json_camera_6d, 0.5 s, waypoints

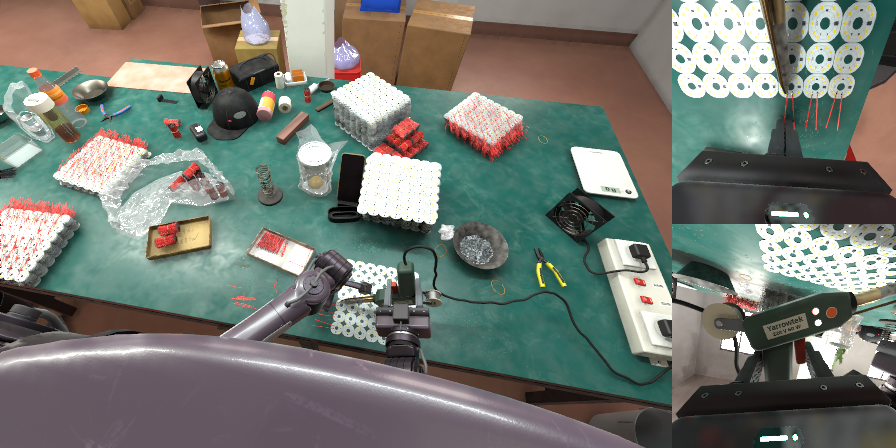R 160 144 714, 17 -70 70, -95 8 30, 54. L -36 196 819, -15 48 86, -29 81 -50, 0. Base. Head 12 58. Camera 1566, 0 -53 -85
{"right": {"position": [0.160, 0.144, 0.714], "rotation": [0.264, 0.714, 0.648, -0.950, 0.075, 0.304], "gripper": 0.054}, "left": {"position": [-0.036, 0.196, 0.819], "rotation": [0.945, 0.327, -0.019, -0.292, 0.813, -0.503], "gripper": 0.000}, "base": [0.000, 0.000, 0.000], "head": [0.210, 1.011]}

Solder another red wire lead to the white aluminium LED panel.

{"right": {"position": [0.161, 0.142, 0.709], "rotation": [0.274, 0.712, 0.646, -0.947, 0.082, 0.312], "gripper": 0.045}, "left": {"position": [-0.037, 0.196, 0.819], "rotation": [0.945, 0.327, -0.018, -0.292, 0.813, -0.503], "gripper": 0.000}, "base": [0.000, 0.000, 0.000], "head": [0.208, 1.010]}
